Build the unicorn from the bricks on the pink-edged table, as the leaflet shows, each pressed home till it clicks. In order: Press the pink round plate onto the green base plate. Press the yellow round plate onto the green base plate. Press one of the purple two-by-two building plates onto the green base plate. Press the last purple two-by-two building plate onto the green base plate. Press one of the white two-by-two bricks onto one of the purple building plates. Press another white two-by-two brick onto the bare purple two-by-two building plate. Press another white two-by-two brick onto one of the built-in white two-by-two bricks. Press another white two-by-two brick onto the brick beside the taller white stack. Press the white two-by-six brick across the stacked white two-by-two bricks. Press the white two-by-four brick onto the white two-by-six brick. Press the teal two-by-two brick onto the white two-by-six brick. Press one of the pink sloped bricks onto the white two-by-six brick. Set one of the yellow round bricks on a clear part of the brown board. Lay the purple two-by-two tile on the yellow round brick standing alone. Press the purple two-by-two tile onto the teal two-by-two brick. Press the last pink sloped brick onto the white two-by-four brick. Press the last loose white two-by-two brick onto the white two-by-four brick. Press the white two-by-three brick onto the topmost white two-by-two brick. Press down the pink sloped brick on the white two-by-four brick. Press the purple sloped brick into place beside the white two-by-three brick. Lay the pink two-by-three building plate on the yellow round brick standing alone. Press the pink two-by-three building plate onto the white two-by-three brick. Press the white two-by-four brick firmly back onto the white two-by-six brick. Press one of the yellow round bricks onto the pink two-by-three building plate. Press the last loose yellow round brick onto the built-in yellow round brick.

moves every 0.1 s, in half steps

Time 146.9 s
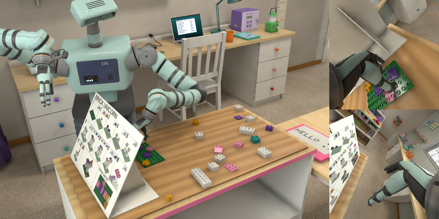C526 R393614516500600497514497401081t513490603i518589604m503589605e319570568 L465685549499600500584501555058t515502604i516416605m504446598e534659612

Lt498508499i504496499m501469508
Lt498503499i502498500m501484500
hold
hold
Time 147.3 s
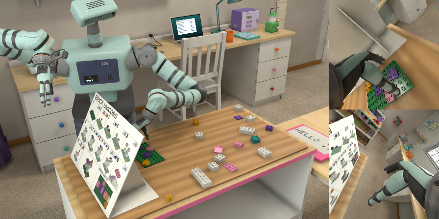C526 R393614516500600497514497401081t513490603i518589604m503589605e319570568 L465685549499600500584501555081t513510603i520412605m505412606e534659612

hold
Lm500499500
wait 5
L498498501500508500500t500497501i500503501m500501500
L498500501499518498500t500489501i500510501m500507500
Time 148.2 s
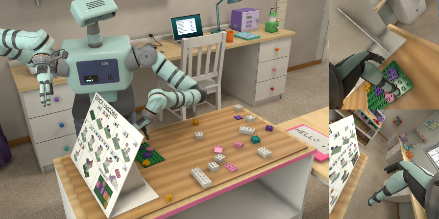C526 R393614516500600497514497401081t513490603i518589604m503589605e319570568 L465685549499600500584501554081t513510603i520411604m506410605e534659612

L497500503499526498500t500484501i500515501m500512500
L497500503500530500500i500512500m500512500
L498498501500524500500t499489500i500511500m500512500
L500498503500516500500t499495500i500505500m500512500
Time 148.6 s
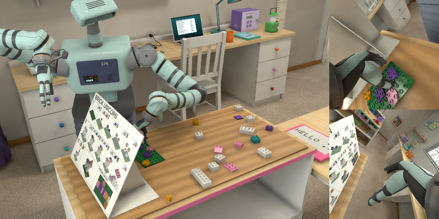C526 R393615516500600497514497401081t513490603i518589604m503589605e319570568 L464685549500600500594500535055t513494605i520427605m506424605e533658609

L500502503t500494500i500505500m500505500
L498506501i500504500m500505500
Lt500493500
Lt500499500
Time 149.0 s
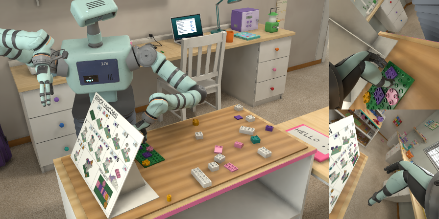C526 R393614516500600497514497401081t513490603i518589604m503589605e319570568 L464687550500600500595500532042t513487605i520433605m506432605e533658609

Lt500493499i500504499m500504499
Lt500502500i500500499m500501500
L500498503i500499500
L500506503
L500512503
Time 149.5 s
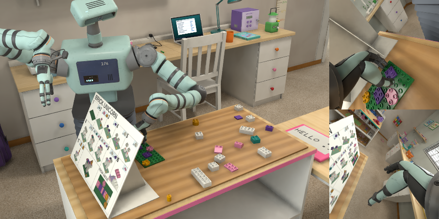C526 R393614516500600497514497401081t513490603i518589604m503589605e319570568 L464688550500600500595500532041t513487605i520433605m506434605e533658609

L500512503
L498508501
L498502501
hold
Lt500497500i500503500m500503500
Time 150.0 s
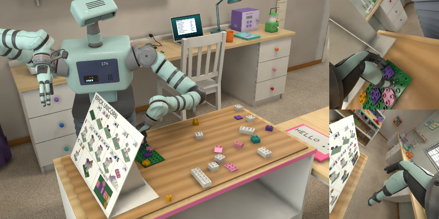C526 R393614516500600497514497401081t513490603i518589604m503589605e319570568 L464690550500600500595500532042t513488605i520433605m506434605e532660610

Lt500495500i500505500m500505500
Lt500495500i500505500m500505500
Lt500495500i500505500m500505500
Lt500498500i500501500m500502500
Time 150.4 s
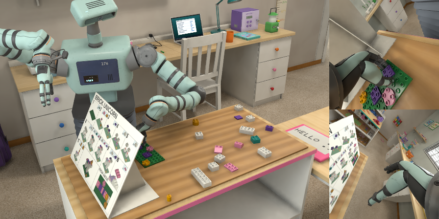C526 R393615516500600497514497401081t513490603i518589604m503589605e319570568 L464690550500600500595500532032t513483605i520439605m505439605e532660610

Lt500498500i500501500m500501500
Lt500498500i500501500m500501500
hold
L500498503500498500500
L501498502500488500500t500497500i500501500m500501500e496510508
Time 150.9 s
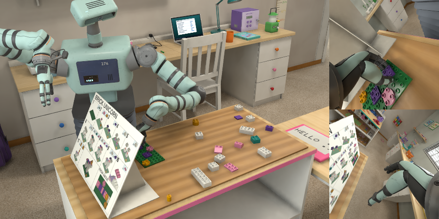C526 R393614516500600497514497401081t513490603i518589604m503589605e319570568 L464690550500600500594500534029t513481605i520440605m505440605e532660610

L506498500500476500500
L507498502500470500500
L507498502499472498500i500501500
L504500502500484500500
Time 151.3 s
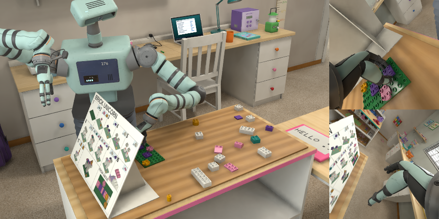C526 R393614516500600497514497401081t513490603i518589604m503589605e319570568 L466690550500600500585500552027t513480605i520440605m506440606e533661614

L501500502500494500500
Lt500500499
hold
hold
hold
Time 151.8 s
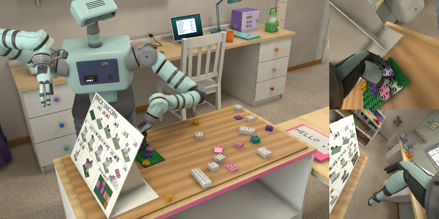C526 R393615516500600497514497401081t513490603i518589604m503589605e319570568 L466690550500600500585500553027t513480604i520440605m506441605e533661614

Lt500498501i500502500m500502500
Lt500498500
Lt500499500i500501500
Lt500503500i500498500m500498500
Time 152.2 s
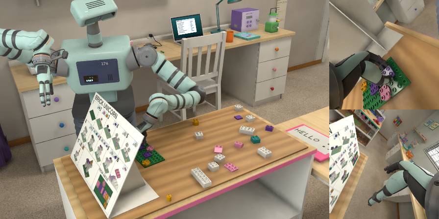C526 R393614516500600497514497401081t513490603i518589604m503589605e319570568 L466690550500600500585500553024t513478604i520441606m506442606e533661614

Lt500507500i500494500m500494500
Lt500508501i500494500m500493500
Lt500506500i500494500m500494500
Li500496500m500495500
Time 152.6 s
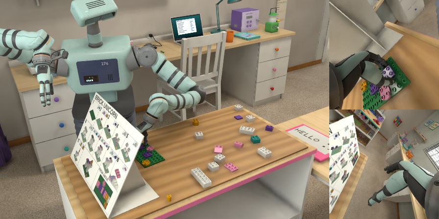C526 R393614516500600497514497401081t513490603i518589604m503589605e319570568 L466690550500600500585500553037t513485605i520436605m505436605e533661614

hold
Li499498500m500498500
L498496501i499500500m500499500
L498494501i500501500
L498488501m500501500
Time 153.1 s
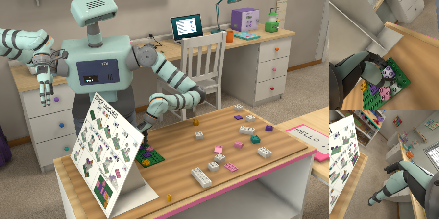C526 R393614516500600497514497401081t513490603i518589604m503589605e319570568 L466690550500600500585500553041t513487604i520433605m506433605e533661614

L500480503
L500478503
L501478502
L500484500
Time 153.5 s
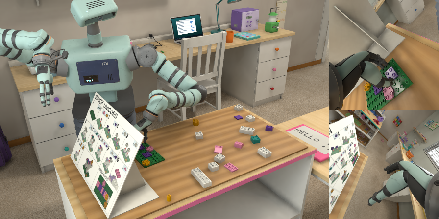C526 R393614516500600497514497401081t513490603i518589604m503589605e319570568 L466686550500600500585500553040t513487604i520434605m506434605e534659613

L498492501
hold
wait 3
Lt504499501i500497500m500499500
Lt524487499i501484499m500489502
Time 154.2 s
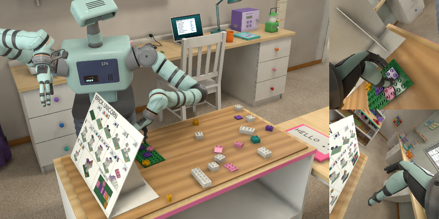C526 R393614516500600497514497401081t513490603i518589604m503589605e319570568 L466685550500600500585500553040t513487604i520433605m505434605e534658613

Lt541468489i502466492m500467500
Lt541451474i502454480m499450490
Lt518443463i501463479m498452481
Lt495453467i500481486m498470482
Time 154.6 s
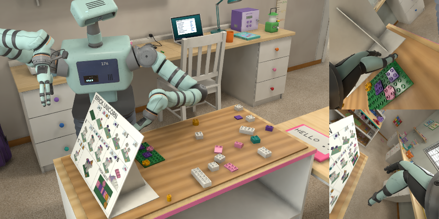C526 R393614516500600497514497401081t513490603i518589604m503589605e319570568 L466685550500600500585500553042t562441583i522388590m505385598e534658612

Lt487472480m499487489
Lt492491494i499502502m500497497
Lt496504505i495519515m499518512
Lt494517511i492546523m499557516
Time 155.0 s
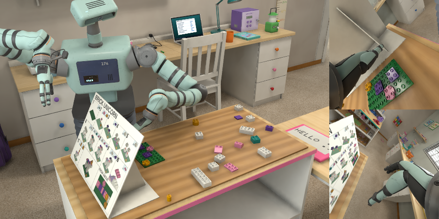C526 R393614516500600497514497401081t513490603i518589604m503589605e319570568 L466685550500600500585500553022t551416565i521387590m504377592e534658612

Lt485529510i494565517m501583489
Lt475537501i497557506m502567464
Lt476532495m503534459
Lt483522496
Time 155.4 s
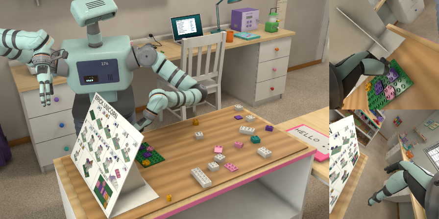C526 R393614516500600497514497401081t513490603i518589604m503589605e319570568 L466685550500600500585500553000t528452572i514454606m505462570e534658613

Lt490511498i500505498m500502492
Lt496503498i500503499
Lt497501497
L501502502i500502500
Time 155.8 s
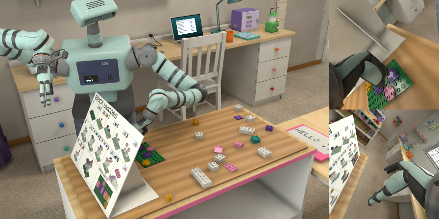C526 R393614516500600497514497401081t513490603i518589604m503589605e319570568 L466685550500600500585500553000t519462570i514459605m505464563e534658612

L503504500t499501498i500501500
L501504502
L501508502
L498512501
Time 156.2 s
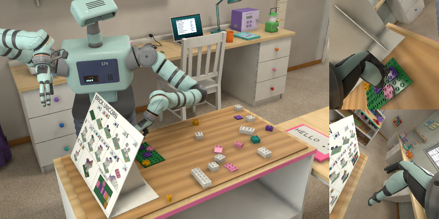C526 R393614516500600497514497401081t513490603i518589604m503589605e319570568 L467687549500600500585500553000t518463567i514460605m505464563e534659613

L498514501
L500516503
L501516502e491516508
L501520502
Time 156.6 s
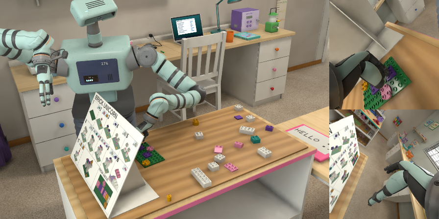C526 R393614516500600497514497401081t513490603i518589604m503589605e319570568 L466689549500600499585501553000t518463567i515460604m505464563e533661614

L503522503
hold
L503508503i500497501
L503496503
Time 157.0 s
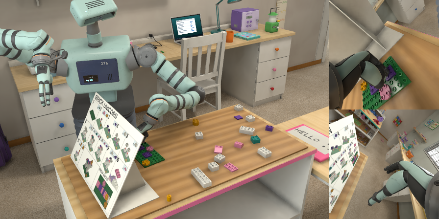C526 R393615516500600497514497401081t513490603i518589604m503589605e319570567 L466690549500600500585500553000t518463567i515461604m505464563e532662615

L503482503
L500468503i499497501
L500466503i499499500
L498472504
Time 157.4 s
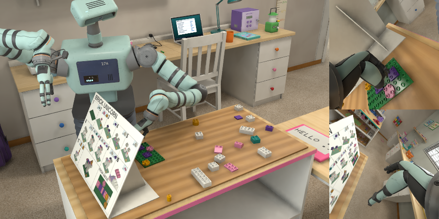C526 R393614516500600497514497401081t513490603i518589604m503589605e319570568 L467685550500600500585500553000t518463567i514460605m505464563e534659613

L498482501
L500492500
Li500501500
hold
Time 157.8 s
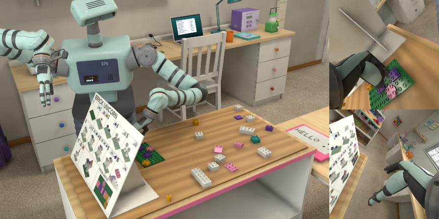C526 R393614516500600497514497401081t513490603i518589604m503589605e319570568 L466684549500600500585500553000t518463567i514460605m505464563e535657612

Li500501500
Lt500500502i500497501
Lt499501513i499485503m500499509
Lt498515531i500473504m499491527
Lt496538534i504461500m499467539
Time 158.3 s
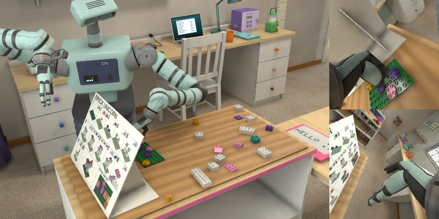C526 R393614516500600497514497401081t513490603i518589604m503589605e319570568 L466684549500600500585500553000t517465581i514448607m505463574e535657612

Lt496543523i504467498m500450532
Lt498533507i505480497m501462516
Lt499517499i503486497m502477502
Lt500507498m501489499
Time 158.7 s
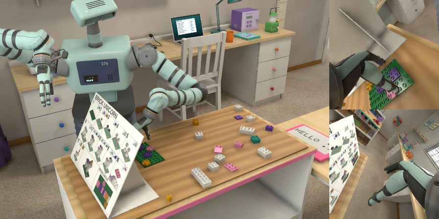C526 R393614516500600497514497401081t513490603i518589604m503589605e319570568 L466684549500600500585500553073t513505605i518420607m505419606e535657612

Li501492498
hold
L507494505t500494501i501505500m500508500
L519486510500498500500t500488501i500512501m500513500
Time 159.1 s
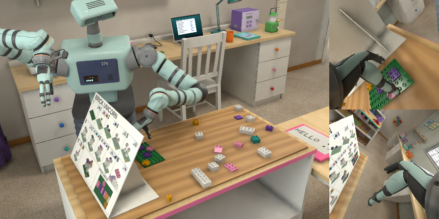C526 R393615516500600497514497401081t513490603i518589604m503589605e319570568 L467684550500600500585500553081t513509604i520413605m505412605e535657613

L540482519500492500500t500485501i500513500m500513500e521486534
L568482531500484500500t500487500i500512500m500512500e533476567
L589486540500480500500t500488500i500511500m500512500e538464588
L594488544500476500500i500504500m500505500e534460597
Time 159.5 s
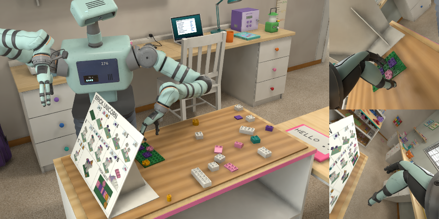C526 R393614516500600497514497401081t513490603i518589604m503589605e319570568 L478681554500600499580501560054t513494605i520428605m505427605e542651627

L597490544500472500500t500497500i500501500e524460600
L599490543500472500500t500499500i500501500m500501500e514464601
L599492543500470500500t500488498i500507499m500507499e503472597
L600494544502468499500t500499500i500502500m500502500e492484590
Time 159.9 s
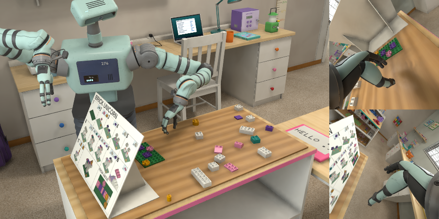C526 R393615516500600497514497401081t513490603i518589604m503589605e319570568 L502679565498600499564502577041t513486604i520433605m505433605e545644650

L600494544500466497500t500494499i500504500m500503500e484492584
L598496545500466497500t500505501i500499501m500499501e479496575
L600498544502466499500i500499500e477500566
L599496543502464499500m500499500e475504557
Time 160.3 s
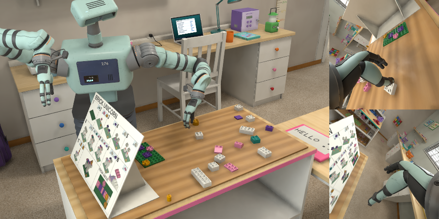C526 R393614516500600497514497401081t513490603i518589604m503589605e319570568 L525678574499600498543502590038t513485605i520435606m505434605e541643667

L597498544500464500500t500502500e476502549
L597498544499464498500e478500542
L600500544500464497500e481500534
L600500544502464499500e485502523
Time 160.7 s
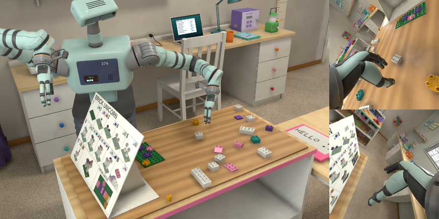C526 R393614516500600497514497401081t513490603i518589604m503589605e319570568 L546678584499600498517502599041t513487605i520434605m505434605e536643677

L600500544502466499500
L598500545500466497500
L598500545499468498500
L598500545500470500500
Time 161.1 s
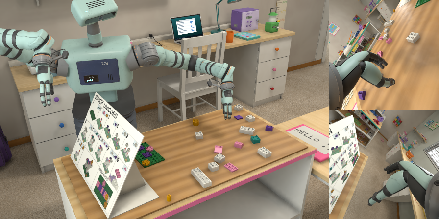C526 R393614516500600497514497401081t513490603i518589604m503589605e319570567 L568678593500600497492503600041t513487605i520434605m505434605e534643681

L598502545502470499500
L597502544500472497500
L592502541500476497500e509510479
L579506535500482497500e512506477
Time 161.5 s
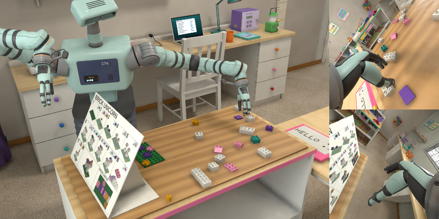C526 R393614516500600497514497401081t513490603i518589604m503589605e319570568 L590679602500600497473503596041t513487605i520434605m505434605e535643678

L560508528500486497500e510502481
L537508519e506506485
L516506510502496499500
L504502505
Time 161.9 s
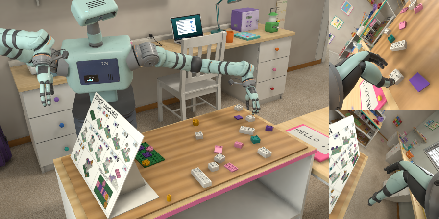C526 R393614516500600497514497401081t513490603i518589604m503589605e319570568 L599681606501600498467502594041t513487605i520434605m505434605e537644675

hold
hold
L497508503500498500500
L497520505499496498500
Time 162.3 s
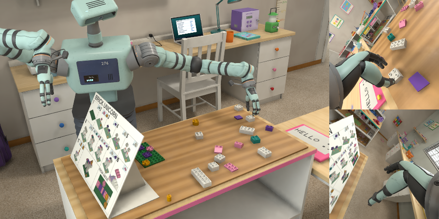C526 R393614516500600497514497401081t513490603i518589604m503589605e319570568 L599683606501600498466502594041t513487605i520434605m505434605e536644675

L497532505499494498500
L495536504498494501500
L497528503
L498516501
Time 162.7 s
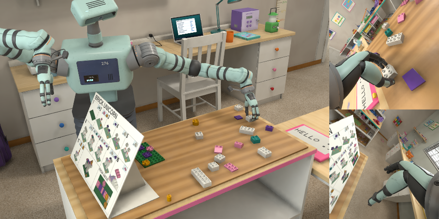C526 R393614516500600497514497401081t513490603i518589604m503589605e319570568 L599690607501600497463503593041t513487605i520434605m505434605e534648675

L498506501
hold
hold
Lt500497500i500503500m500503500
Lt500495500i500508500m500508500
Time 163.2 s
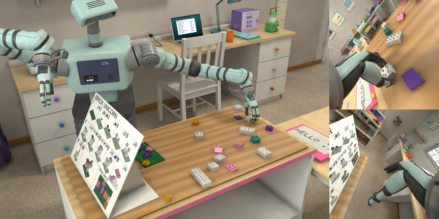C526 R393614516500600497514497401081t513490603i518589604m503589605e319570568 L599691607501600497463503593040t513487605i520434605m505434605e534649675

Lt500495500i500510500m500510500
Lt500495500i500505500m500505500
Lt500499500i500504500m500504500
Lt500496499i500500499m500500499
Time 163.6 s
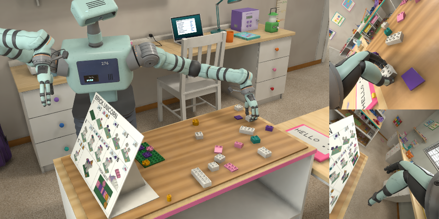C526 R393614516500600497514497401081t513490603i518589604m503589605e319570568 L599691607501600497463503593029t513484605i520442605m505442605e534649675

Lt500492498i500502499m500502499
hold
Li500504500m500504499
L498490501
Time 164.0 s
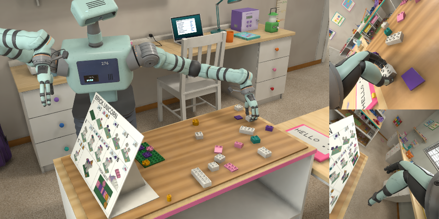C526 R393614516500600497514497401081t513490603i518589604m503589605e319570568 L599691607501600497463503593028t513482604i520441605m505441605e534649675

L498484501
L497476503
L497466503
L498458501
